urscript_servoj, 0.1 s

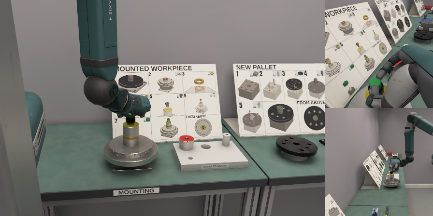R joints 41 48 132 -55 59, 459 -303 163, 69 7 -72, 10 -100 -1, 8, tips 18 28 109, 18 59 110, 6 45 63. Torso joints 827. Camera -328 -173 483, 90 -26 -35, -27 -96 3
servoj([0.7231, 0.8439, 2.3071, -0.9655, 1.0234])
rq_move(233)
set_thumb([0.018, 0.028, 0.109])
set_index([0.018, 0.059, 0.110])
set_middle([0.006, 0.045, 0.063])
set_torso([0.827])

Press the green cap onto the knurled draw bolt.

servoj([0.7259, 0.8466, 2.3058, -0.9671, 1.0221])
rq_move(255)
set_thumb([0.020, 0.049, 0.095])
set_index([0.023, 0.034, 0.092])
